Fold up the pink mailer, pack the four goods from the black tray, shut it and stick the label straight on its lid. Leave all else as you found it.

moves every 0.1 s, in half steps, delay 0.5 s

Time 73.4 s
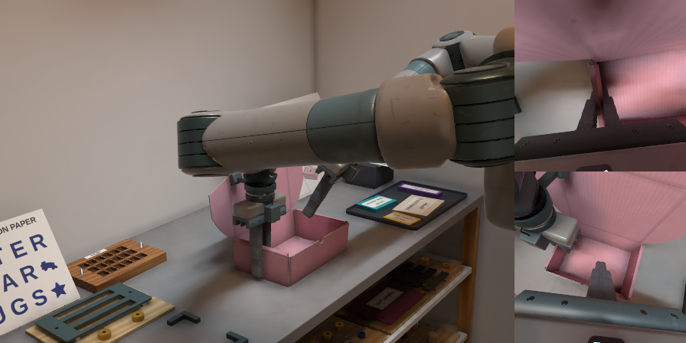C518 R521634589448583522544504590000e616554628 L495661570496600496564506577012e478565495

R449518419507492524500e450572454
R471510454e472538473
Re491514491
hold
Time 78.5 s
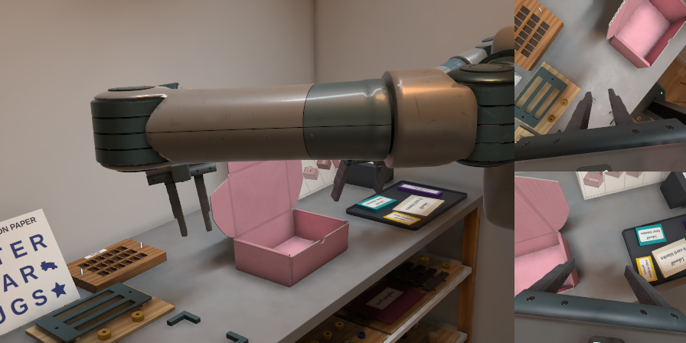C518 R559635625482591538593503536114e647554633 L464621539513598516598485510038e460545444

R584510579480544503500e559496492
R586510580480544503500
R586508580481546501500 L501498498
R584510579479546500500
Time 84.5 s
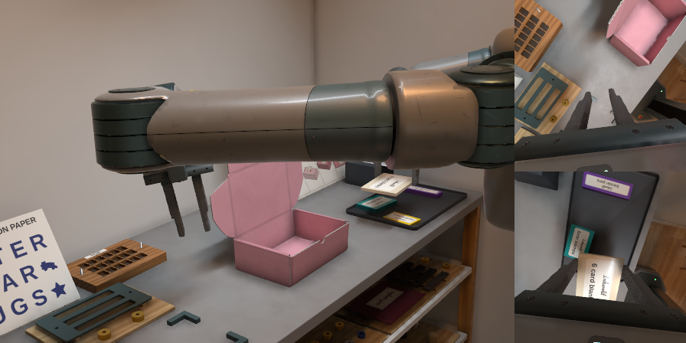C518 R583638653501600501580500441098e664552632 L464621539514598516598485509040e460546444

R392490410500502500500
R393494404e384506486
R396496399499502502500e384506481
R403498398e395508478
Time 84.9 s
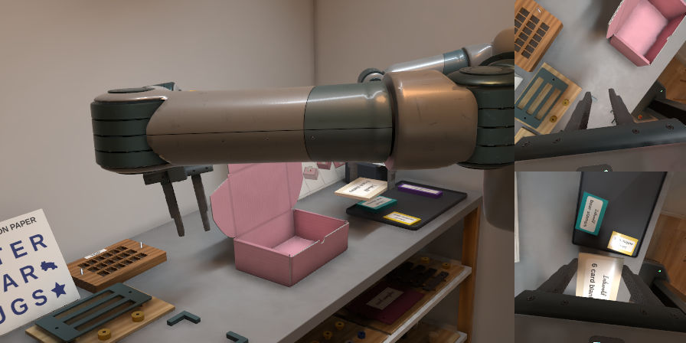C518 R565636640500600500580500440098e649553633 L464621539514598516598485509040e460545444

R412500398499502502500e396510474
R411504400e394512468
R409510401
R412536412
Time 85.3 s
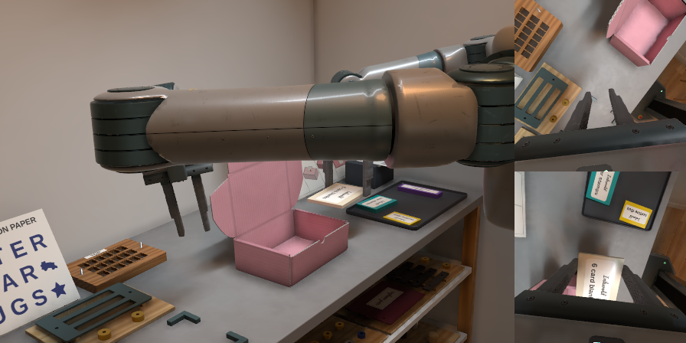C518 R547635625501600500579499439098e631553631 L464621539514598516598485509040e460545444

R425562426
R451578452501502503500
R478582474
R496578491e482544483
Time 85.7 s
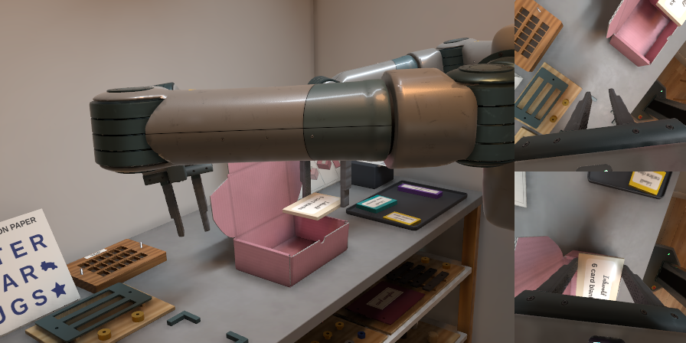C518 R531636609501600500578499438098e614555627 L464621539514598516598485509040e460545443

R504574500
R504564500
R502552501
R503538499
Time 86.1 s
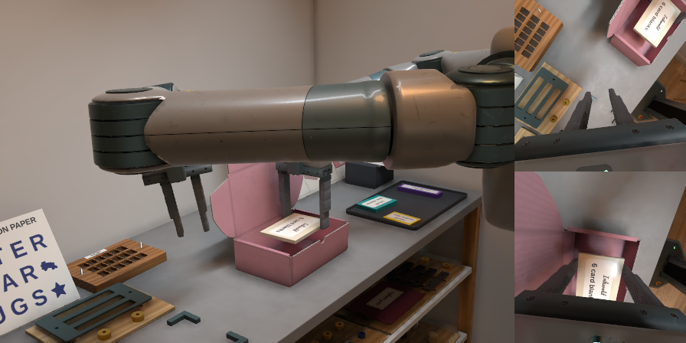C518 R521647599500600500578500437098e602562621 L463621539514598516598485509040e460545443

R503524499
R504510500500500500500
R504504500500500500514
R503500499500500500509
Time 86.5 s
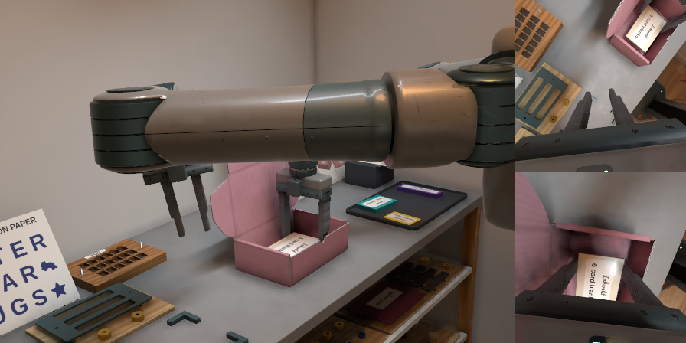C518 R521658599500600500578500437098e602568619 L463621539514598516598485509040e460545443

hold
hold
R503494499
R502478501
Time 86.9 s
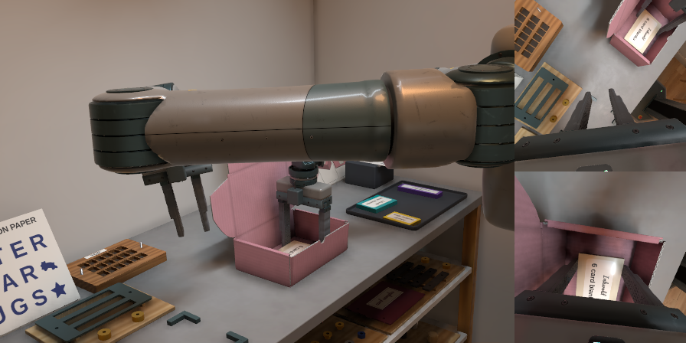C518 R521662599500600500578500437098e602570619 L463621539514598516598485509040e460545443

R500454500
R498426499
R498404499e492446510
R501388498 L503498499
R508388502500498500500
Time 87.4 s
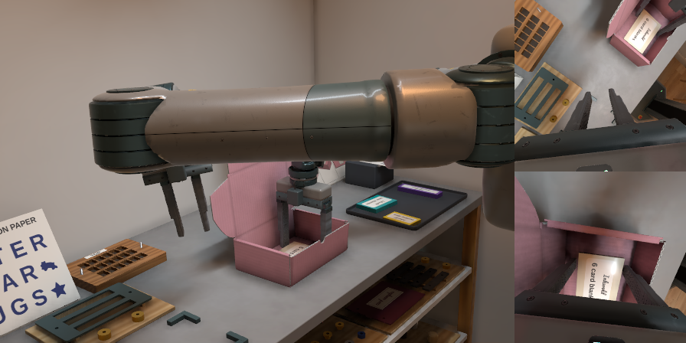C518 R521662599500600500578500437107e602570619 L463621539514598516598485509040e460545443

R533418527499484497500
R557454557499468497511
R575482583498456499500e577484534
R582490591500452500500e584488533
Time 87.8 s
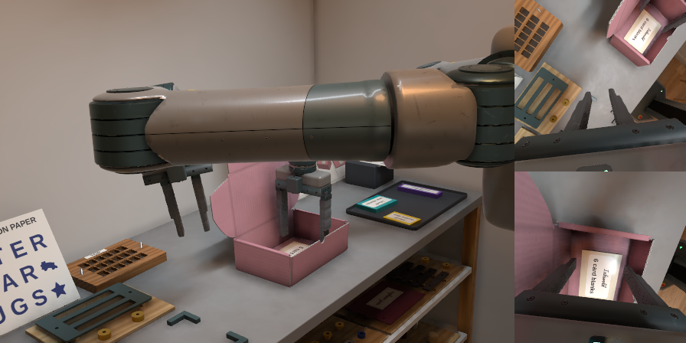C518 R521650599500600500578500437107e602562621 L463621539514598516598485509040e460545443

R584492595500450500500e588486531
R585494593500450500500e584490526
R584496595500450500500e581492522
R581498598500452500500e577496518
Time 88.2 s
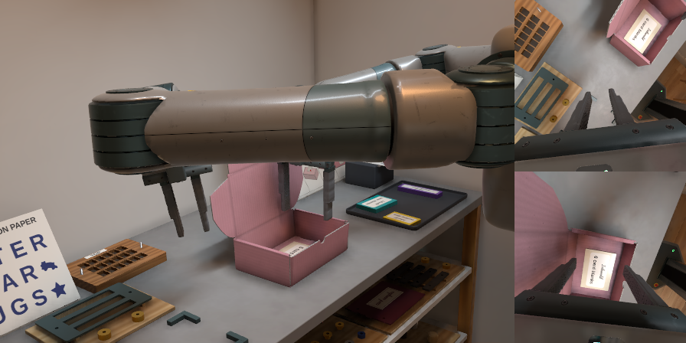C518 R526637604500600500584500446118e610556625 L463621539514598516598485509040e460545443

R576500597500452500500e566496514
R571502595501450498500
R568506591501450498500
R569508586500450500500
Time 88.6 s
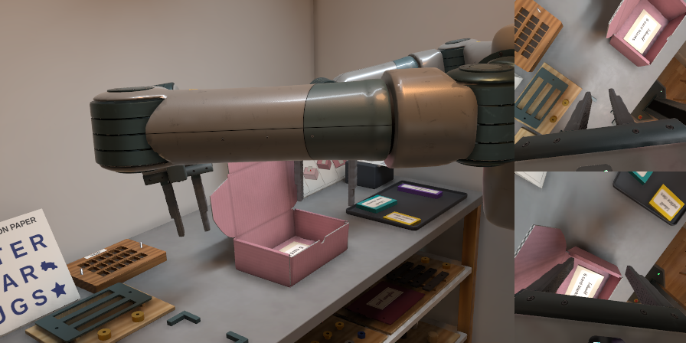C518 R539636620500600500596500472118e625554630 L464621539514598516598485509040e460545443

R566512583500450500500
R564512582502450501500
R563512581502450501500e533500502
R563512581502452501500
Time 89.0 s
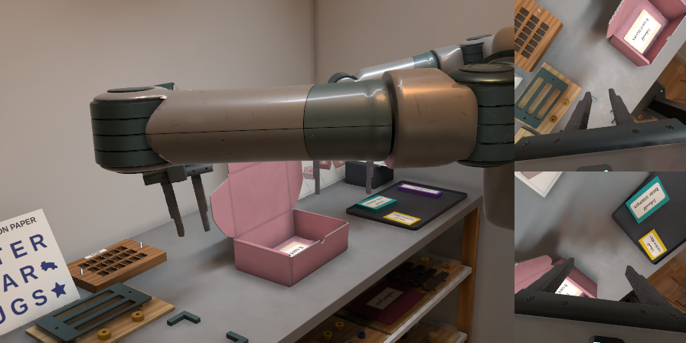C518 R551637636500600500600500500118e637553632 L464621539514598516598485509040e460545443

R562516582501452498500
R561524584503450499500
R561538587503450499500
R559548583502452501500
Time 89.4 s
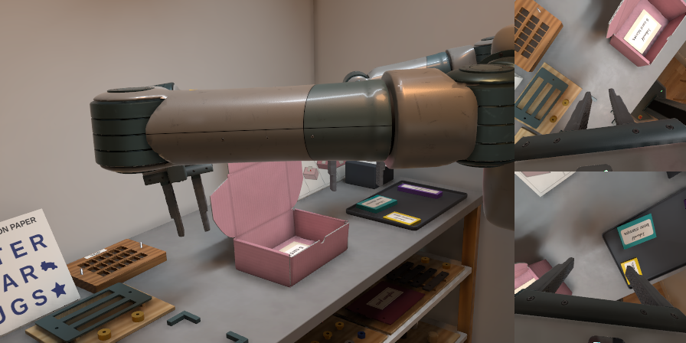C518 R562639650500600499596500528118e645554633 L464621539514598516598485509040e460545443

R544538561500466500500
hold
R509506509
hold
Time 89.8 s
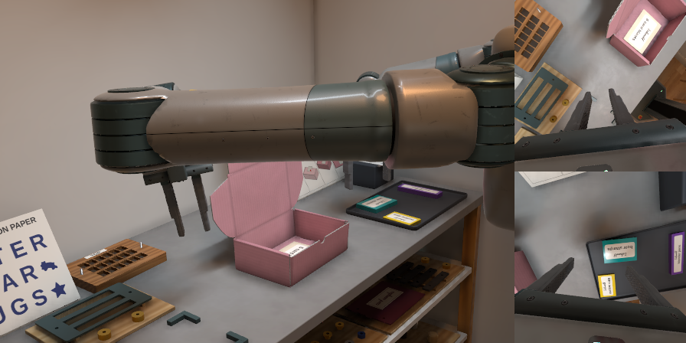C518 R572642664500600500584500554118e650555633 L464621539514598516598485509040e460546443

hold
hold
R499528493
R499556490e480526496
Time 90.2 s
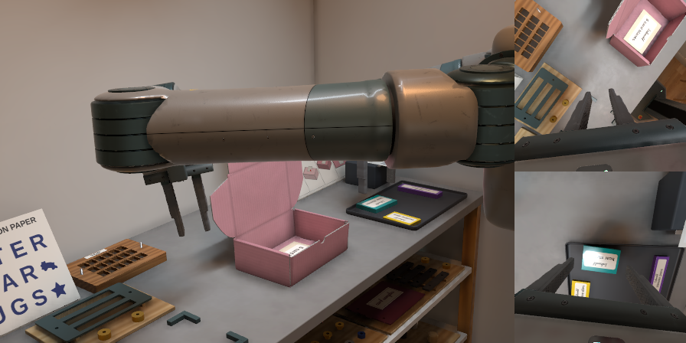C518 R578648674500600499573501568118e650558633 L464621539514598516598485509040e460546444

R499568490e476532494
R501558494e481528494
R502540497e481522496
R502526497
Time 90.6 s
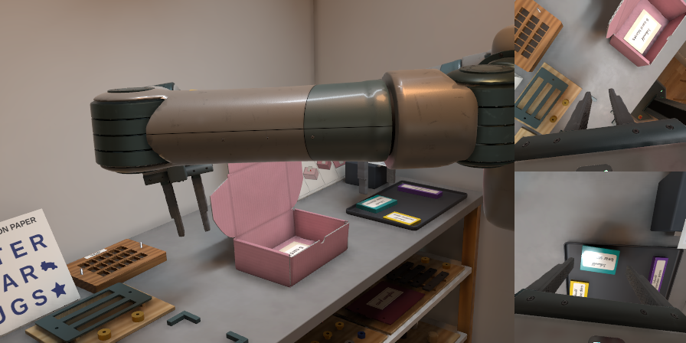C518 R579649674500600500573500568118e650559633 L464621539514598516598485509040e460546444

hold
hold
hold
R502498497502500501476
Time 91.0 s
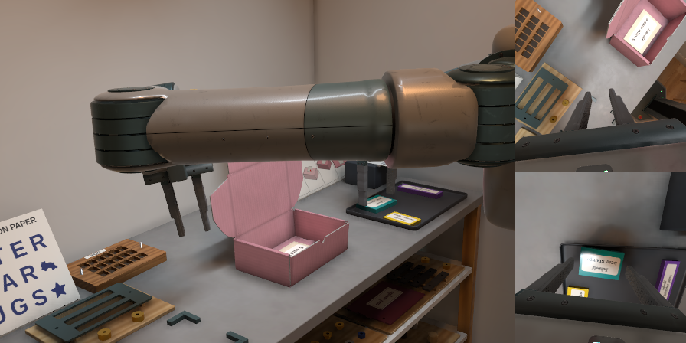C518 R578659673500600499573500568118e648563632 L464621539514598516598485509040e460545444

hold
hold
R501498498500500500500
R501496498
